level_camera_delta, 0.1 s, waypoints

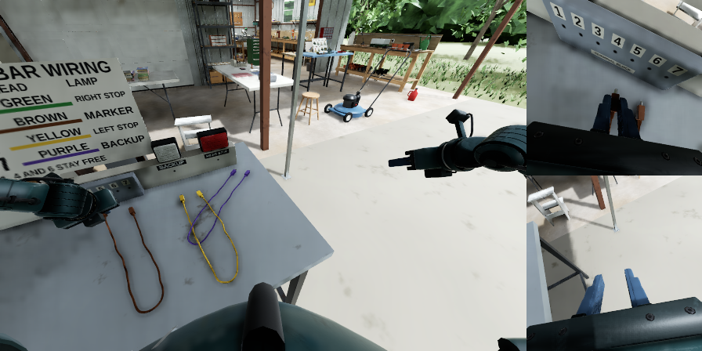R 391 297 413, -10 67 74, 99 0 14, 34. L -475 419 332, -42 77 48, 75 -1 66, 12. Base. Head 0 40. Camera 474, 0 64 77, 100 0 0

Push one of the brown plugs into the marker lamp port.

R500499500500500500500 L464437483500500501488 B500500500 E503500
